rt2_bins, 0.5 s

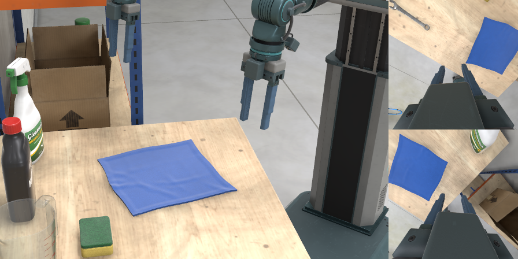R 741 -349 1147, 11 -4 -99, -13 -99 2, 42. L 839 94 1147, 11 -4 -99, -13 -99 2, 42. Camera 1898 641 1786, -73 -48 -49, -56 83 2

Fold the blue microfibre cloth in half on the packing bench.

0 165 142 132 122 102 99 121 167 62 133 123 104 98 121
